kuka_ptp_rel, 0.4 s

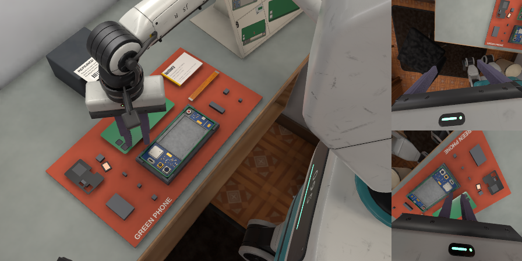R joints 112 22 -109 92 -69 80 -54, 466 -78 51, -1 0 -100, 87 49 -1, 24. L joints -15 130 43 108 134 -96 42, 352 284 235, 0 0 -100, 0 -100 0, 128. Torso joints 305. Camera 229 229 709, 17 -48 -86, -93 -37 2

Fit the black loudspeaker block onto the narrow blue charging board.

R: PTP_REL {A1 -3.27, A2 -8.27, A3 2.05, A4 -11.18, A5 -0.61, A6 1.86, A7 -18.20}
